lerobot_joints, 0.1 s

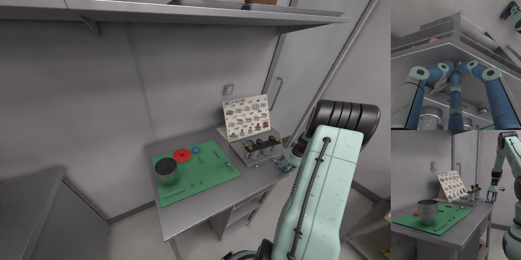R joints 69 40 92 17 43 -164, 207 -516 25, 9 -1 -100, 11 99 0, 8, tips 0 -12 147, 10 8 147, -11 6 147. Torso joints 280. Base. Camera 48 167 665, 70 -39 -60, -49 -87 0
{"j1.pos": 68.5, "j2.pos": 40.1, "j3.pos": 92.4, "j4.pos": 17.4, "j5.pos": 43.3, "j6.pos": -164.2, "grip.pos": 6, "thumb_x.pos": 0.0, "thumb_y.pos": -11.7, "thumb_z.pos": 146.9, "index_x.pos": 9.5, "index_y.pos": 7.8, "index_z.pos": 146.7, "middle_x.pos": -11.0, "middle_y.pos": 6.2, "middle_z.pos": 147.5, "t1.pos": 280.0, "forward.pos": 0.0, "left.pos": 0.0, "turn_left.pos": 0.0}

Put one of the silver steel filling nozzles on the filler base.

{"j1.pos": 68.3, "j2.pos": 40.3, "j3.pos": 92.2, "j4.pos": 17.4, "j5.pos": 43.3, "j6.pos": -163.9, "grip.pos": 0, "thumb_x.pos": 0.0, "thumb_y.pos": -1.3, "thumb_z.pos": 141.8, "index_x.pos": 9.0, "index_y.pos": 3.5, "index_z.pos": 146.2, "middle_x.pos": -9.8, "middle_y.pos": 0.2, "middle_z.pos": 146.1, "t1.pos": 280.0, "forward.pos": 0.0, "left.pos": 0.0, "turn_left.pos": 0.0}
